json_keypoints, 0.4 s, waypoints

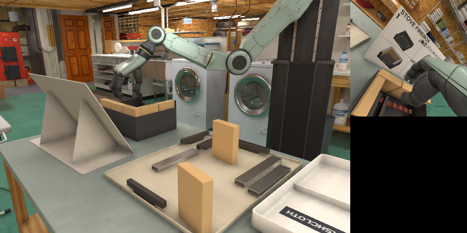R 469 -603 165, -6 -16 -98, 87 -48 2, 36, tips 20 29 149, 31 83 150, 8 84 150, -14 49 77. Base. Camera 1277 37 370, -85 -45 -28, -46 89 -2
{"arm": {"points": [476.4, -582.7, 283.4, 444.2, -589.0, 164.6, 493.0, -616.0, 165.9], "thumb": [19.6, 28.5, 148.7], "index": [30.8, 83.3, 149.8], "middle": [8.2, 83.7, 149.9], "ring": [-13.5, 49.5, 77.0]}, "base": [0.0, 0.0, 0.000]}

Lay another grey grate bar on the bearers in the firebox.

{"arm": {"points": [475.4, -495.3, 287.5, 448.0, -482.6, 168.0, 480.6, -528.2, 168.9], "thumb": [19.7, 27.9, 148.8], "index": [30.9, 83.5, 150.2], "middle": [8.2, 84.7, 150.1], "ring": [-13.6, 48.3, 79.9]}, "base": [0.2, 0.0, -0.001]}
